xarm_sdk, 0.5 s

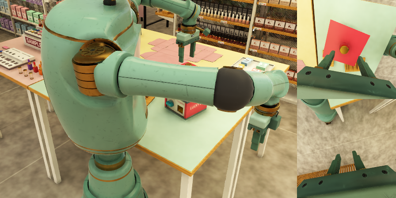R 507 -130 222, 0 0 -100, 61 80 0, 37. L 308 393 285, 0 0 -100, -64 -76 0, 70. Base. Camera 206 -884 831, -5 85 -52, 100 6 0
right.set_servo_cartesian([507.3, -130.4, 222.4, -179.9, 0.1, 142.7])
right.set_gripper_position(283)
left.set_servo_cartesian([307.7, 393.0, 285.0, -179.8, 0.0, -40.2])
left.set_gripper_position(545)
base.move(0.0, 0.0, 0.0)

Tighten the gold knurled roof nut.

right.set_servo_cartesian([507.1, -130.3, 222.5, -180.0, 0.1, 142.7])
left.set_servo_cartesian([265.8, 374.7, 337.5, -179.8, 0.2, -17.8])
left.set_gripper_position(543)
